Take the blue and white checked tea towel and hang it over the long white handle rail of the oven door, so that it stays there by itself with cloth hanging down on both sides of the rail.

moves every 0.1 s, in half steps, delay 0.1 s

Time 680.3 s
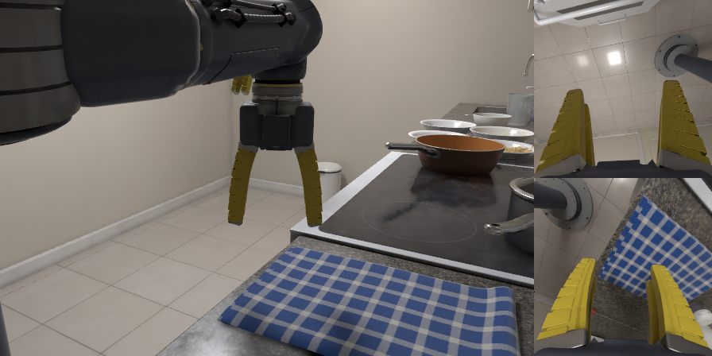C516 R501558381500600500599500483082e456504308 L490528535500600500440500420110e418494576

R524534493500556500500 L481500559501524502500
R523542496502538499500e498542508 L483500558500524500500
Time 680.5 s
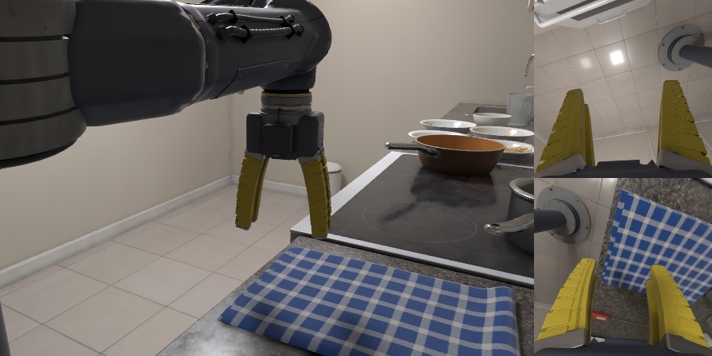C516 R504561381499600500593501462082e456507309 L488528541500600500433500426110e414494578

R517556497501520497500e495546507 L484500553500522500500
R508566498e494546506 L486500545500518500500
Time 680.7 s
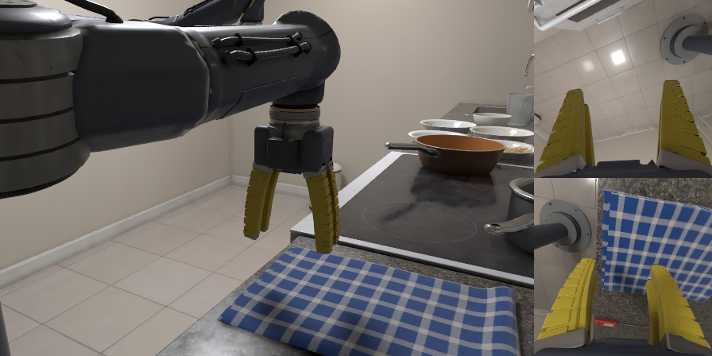C516 R506567380500600500589500454082e456512310 L486528547500600500427500432110e410495580

R503564498e493540504 L489500534500514500500
R500552500e493532504 L493500525502510499500
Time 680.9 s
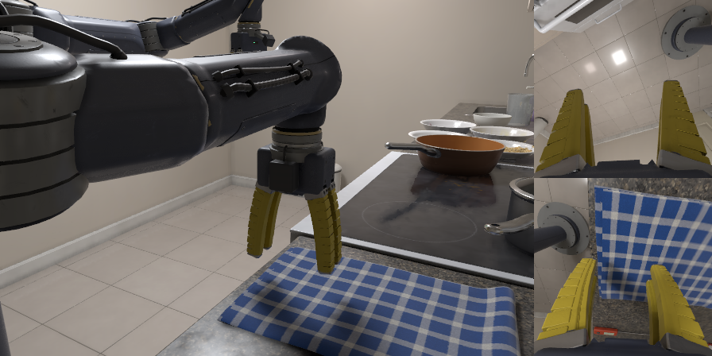C516 R506574380500600500589500454082e455517310 L485528551500600499423500436110e408495581

R500534500500500500500e497520502 L497500515
Re498510501
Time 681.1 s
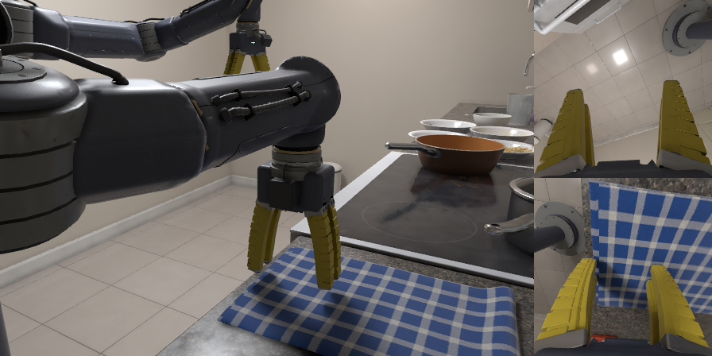C516 R506578380500600500589500454082e455519311 L485528553500600500422500438110e407496582

L498500501
hold
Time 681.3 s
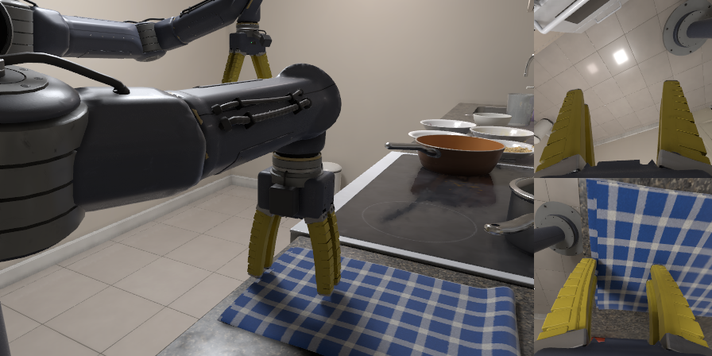C516 R506579380500600500589500454082e455519311 L484528553500600500422500438110e407496582

hold
R498504501
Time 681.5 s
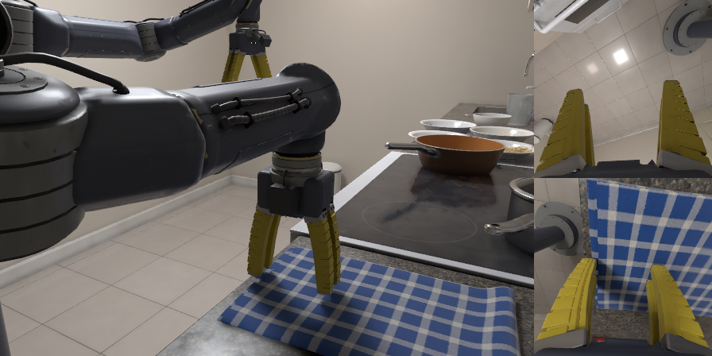C516 R506579380500600500589500454082e455519311 L484528553500600500422500437110e407496582

R497510502
R495514503
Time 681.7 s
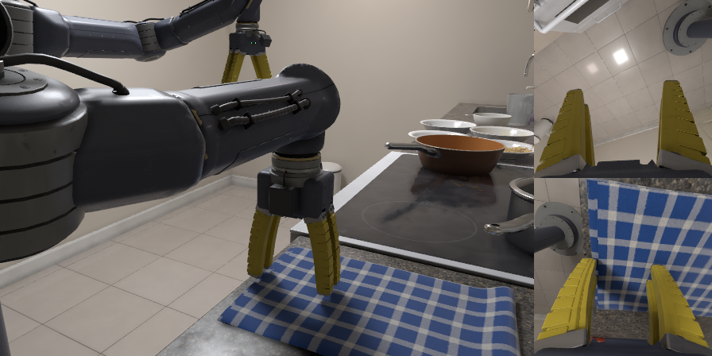C516 R506579380500600500589500454082e455520311 L484528553500600500422500437110e407496582

R497514502
R498512501
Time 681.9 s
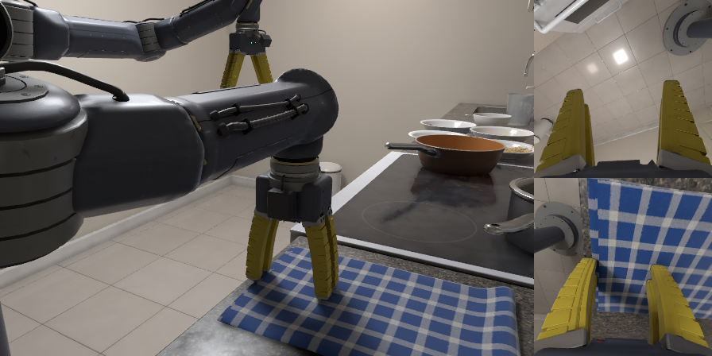C516 R505581381500600500589500454082e454521311 L484528553500600500422500437110e407496582

R498512501500500500497
R498510501500500500508
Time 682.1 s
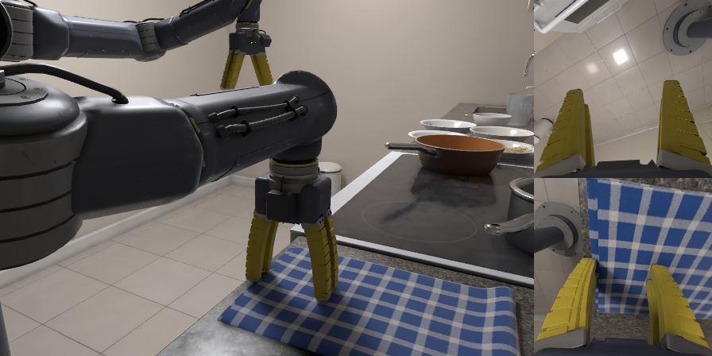C516 R505581381501600500589499454082e454521311 L484528553500600500422500437110e407495582

R500508500
hold
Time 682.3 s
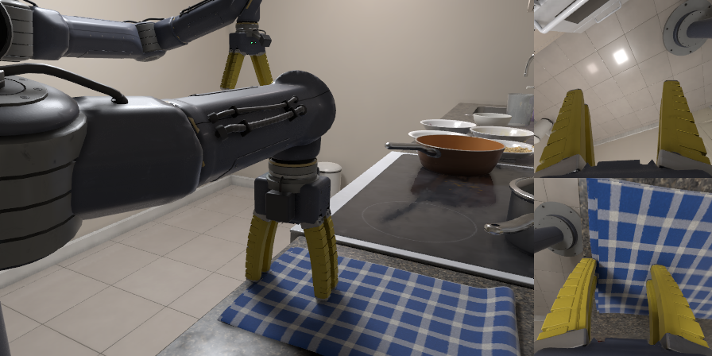C516 R506581381501600500589499454081e454521311 L484528553500600500422500437110e407495582

hold
R498508501
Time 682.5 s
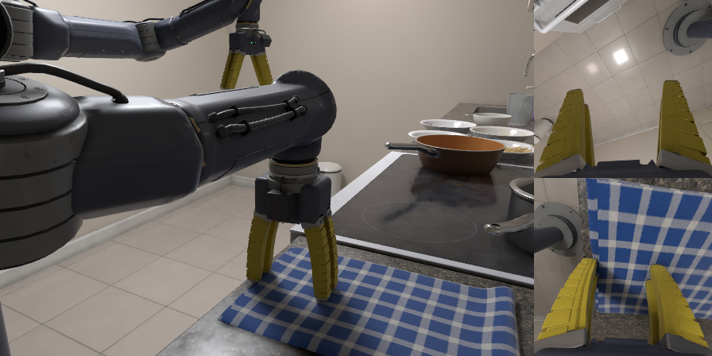C516 R506581381501600500589499454081e454521311 L484528553500600500422500437110e407495582

hold
hold
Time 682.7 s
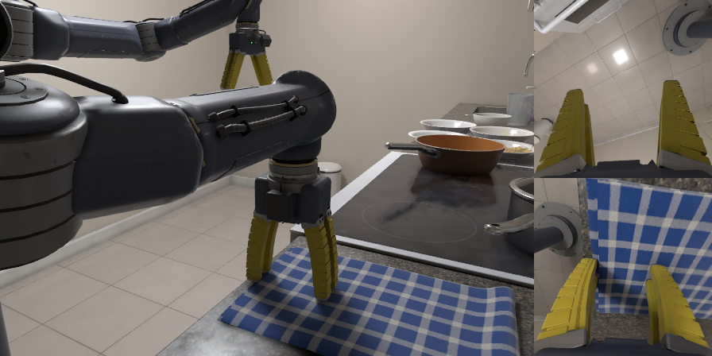C516 R506581381501600500589499454081e454521311 L484528553500600500422500437110e407495582

R500508500501498502490
R502506499
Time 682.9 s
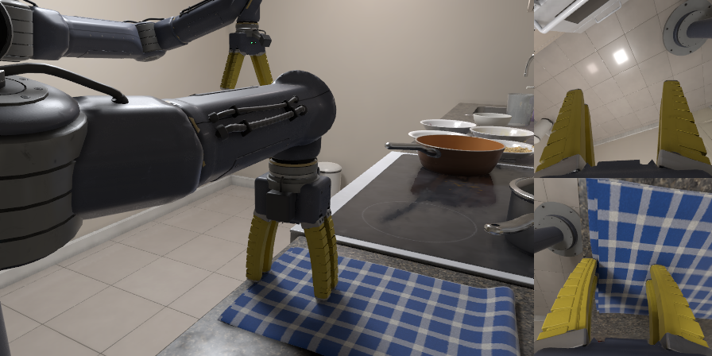C516 R506581381501600500589499454081e454521311 L484528553500600500422500437110e407495582

R505506497501500502490
R507508496501500502490
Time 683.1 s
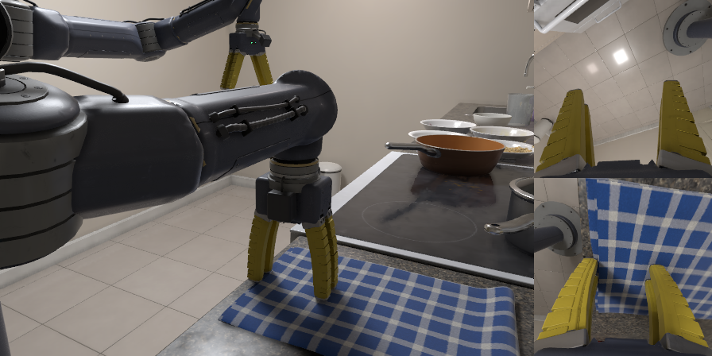C516 R506581380501600500589499454072e454520311 L484528553500600500422500437110e407495582

R505508497501500502490
R504506495500500500490
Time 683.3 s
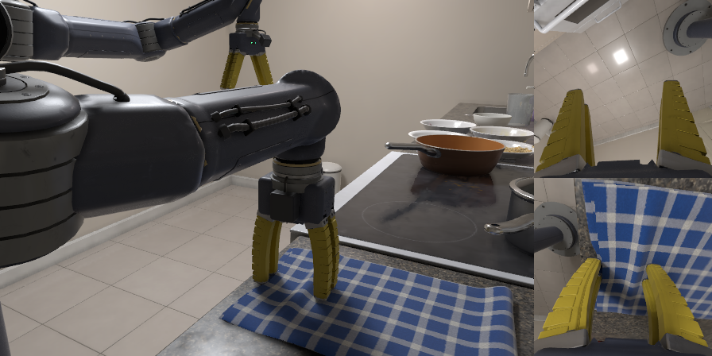C516 R507580380501600500589500454064e455520311 L484528553500600500422500437110e407495582

R506508494499500503490
R506508494499500503490
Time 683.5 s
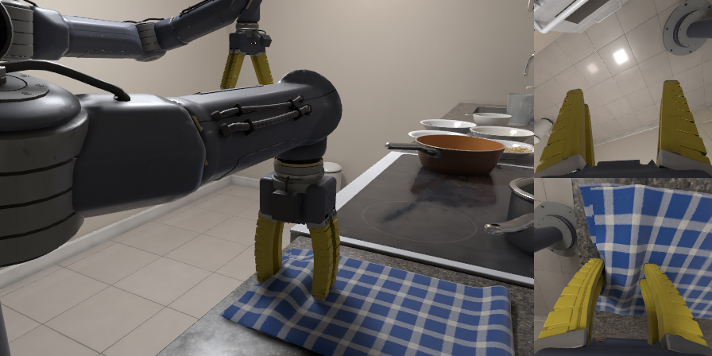C516 R508581380501600500589499454056e455520311 L484528553500600500422500437110e407496582

R507506496501500502490
R505506497501500502490
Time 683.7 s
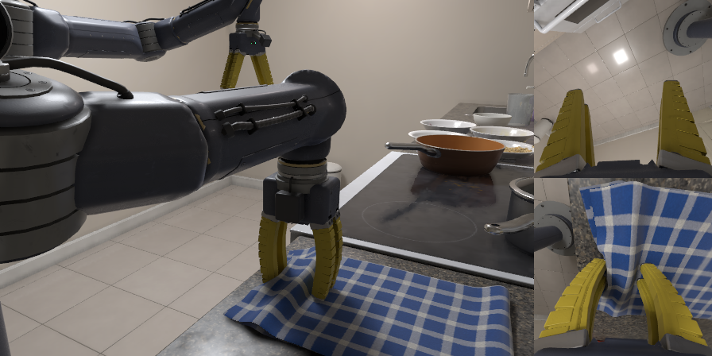C516 R509581379501600500589499454047e455520311 L484528553500600500422500437110e407495582

R507508496501500502490
R507508496500500500490
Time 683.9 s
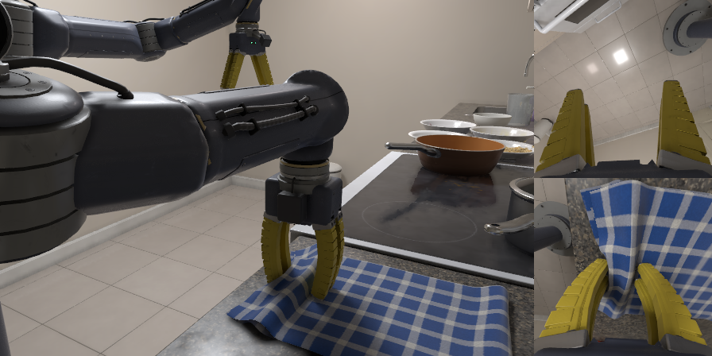C516 R509581379500600500589500454038e455520312 L484528553500600500422500437110e407495582

R506506494500500500490
R506506494501500502490
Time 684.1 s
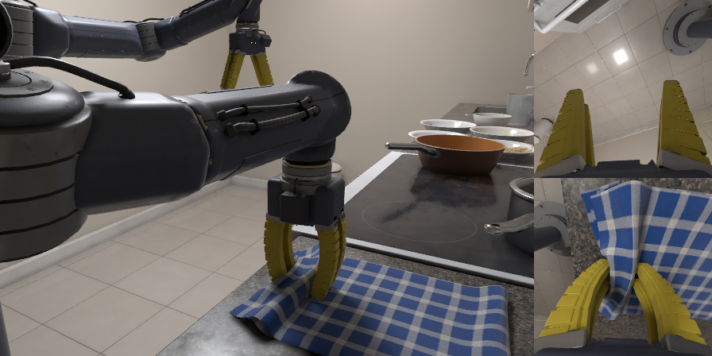C516 R510581378501600500589499454030e455520312 L484528553500600500422500437110e407495582

R507506496501500502490
R505506497501500502490
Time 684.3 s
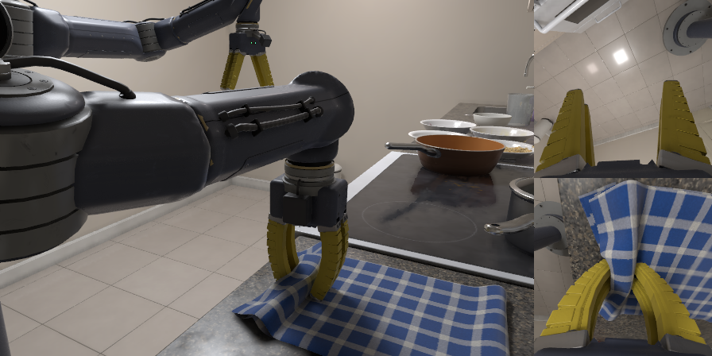C516 R511581378501600500589500454022e455520312 L484528553500600500422500437110e407495582

R505506497498500501490
R504506495500500500491
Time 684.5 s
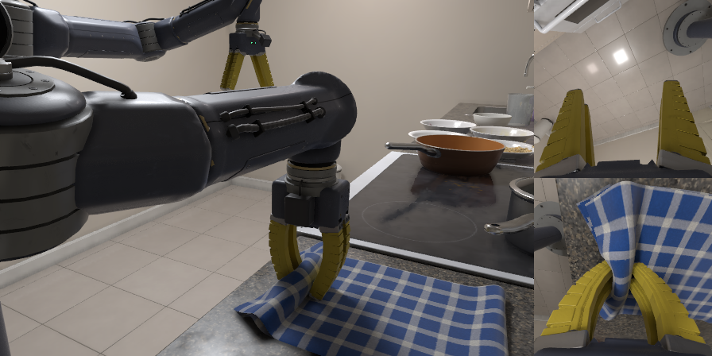C516 R511581378500600500589500454015e455520312 L484528553500600500422500437110e407495582

R502506496500500500492
R501508497500500500493
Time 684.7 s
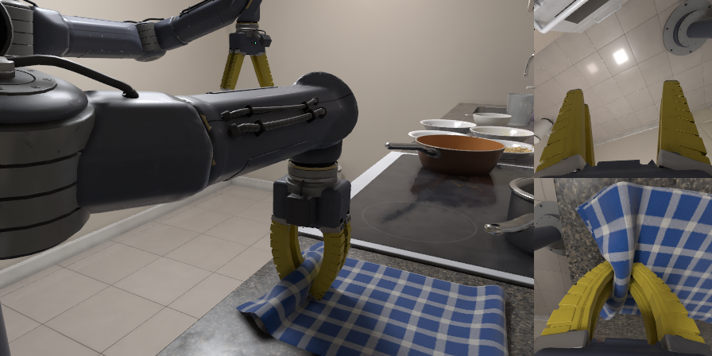C516 R511581378500600500589500454011e455520312 L484528553500600500422500437110e407495582

R502508499500500500495
R501508497500500500495
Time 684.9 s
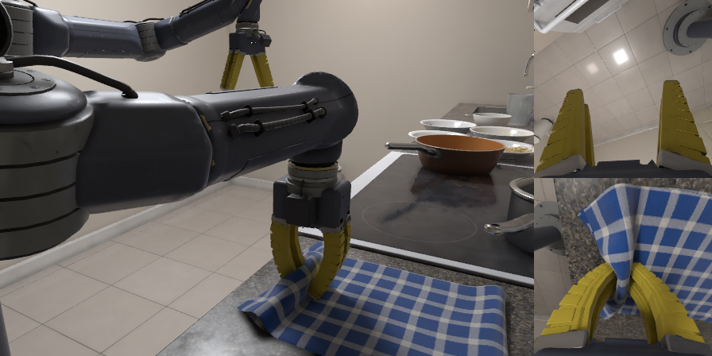C516 R511581378500600500589500454008e455520312 L484528553500600500422500437110e407495582

hold
hold
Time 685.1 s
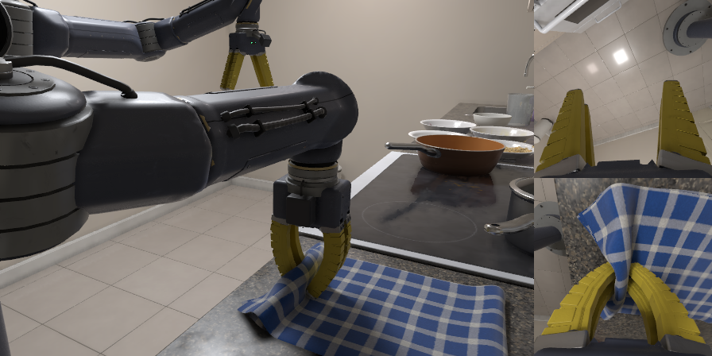C516 R511581378500600500589500454005e455520312 L484528553500600500422500437110e407495582

hold
R500498500
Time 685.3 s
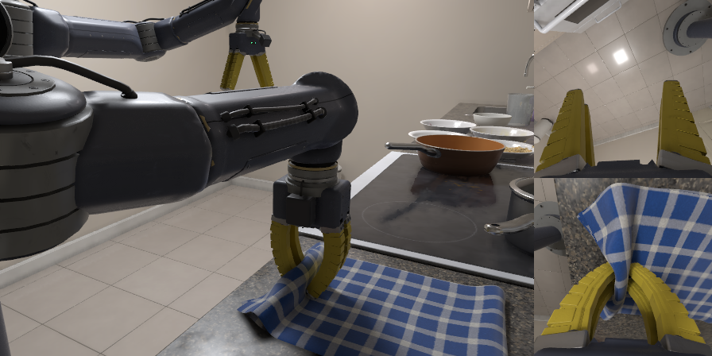C516 R511581378500600500589500454005e455520312 L484528553500600500422500437110e407495582

R497484499
R494466501
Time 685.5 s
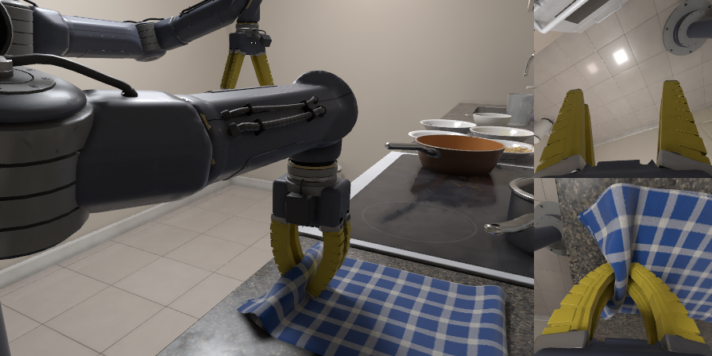C516 R511580378500600500589500454005e455519312 L484528553500600500422500437110e407495582

R487436505
R481412511499500503490
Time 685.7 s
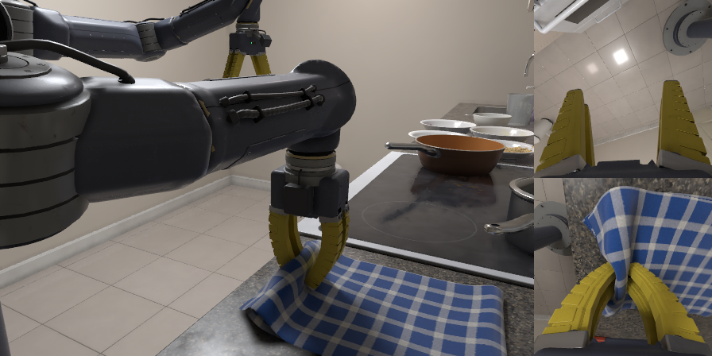C516 R510574378501600500589499454005e456515311 L484528553500600500422500437110e407495582

R473400518
R466402524499502503500
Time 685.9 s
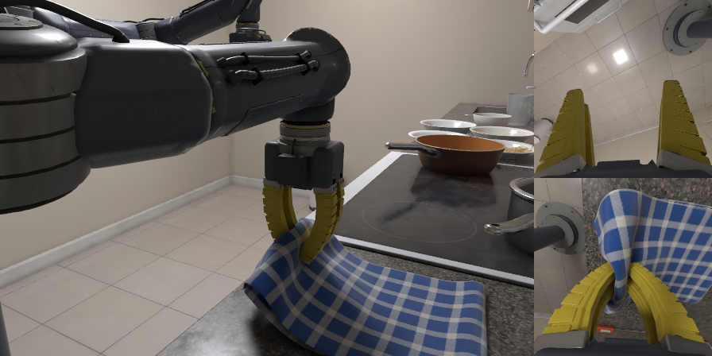C516 R507563380500600500589500454005e457509310 L484528553500600500422500437110e407495582

R454410533e510454506 L500500500500502500500
R448416541499502503500e511462512
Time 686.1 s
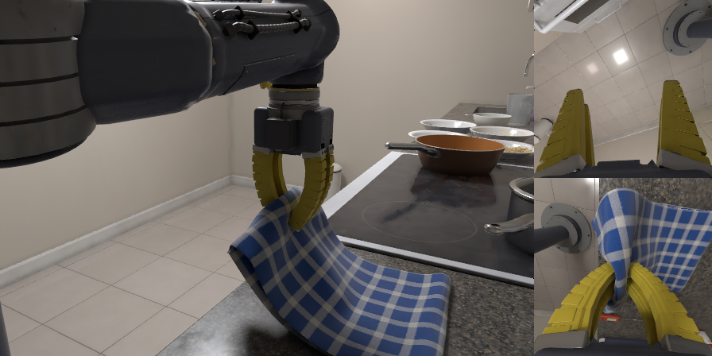C516 R503554383500600500588500453005e458504310 L484528553500600500422500438110e407496582

R443422549499504503500
R440426553
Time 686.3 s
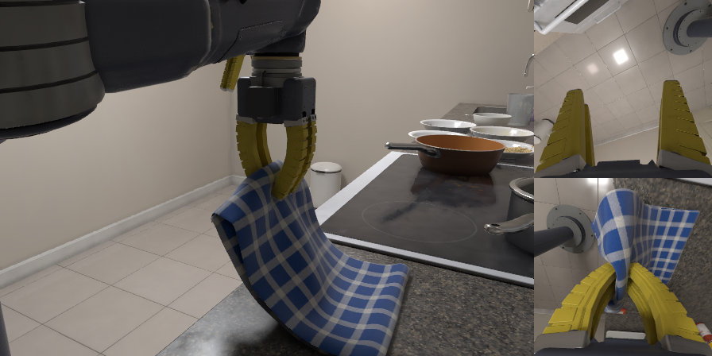C516 R497545388500600500588500452004e459500312 L484528553500600500421500438110e407496582

R442428556500502500500
R449432564500504500500
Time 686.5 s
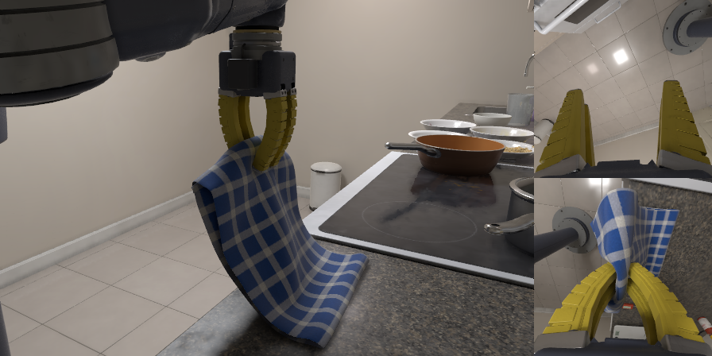C516 R490537394501600499587499452004e461495315 L484528553500600500421500438110e407496582

R463440576501504502500
R479446588503504501500
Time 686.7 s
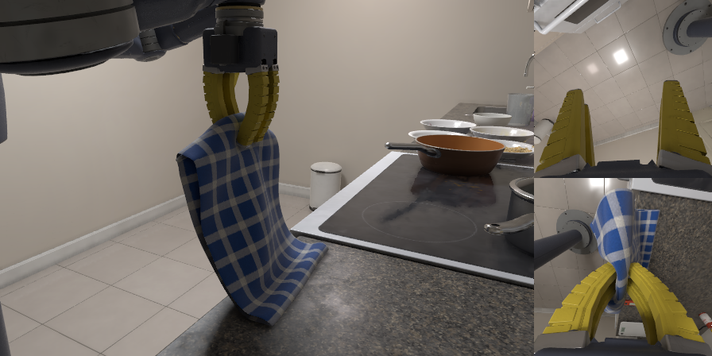C516 R486531402500600500587499450004e463491321 L484528553500600500421500438110e407496582

R502462596506504499500e529488583
R520478599507504496500e526502586
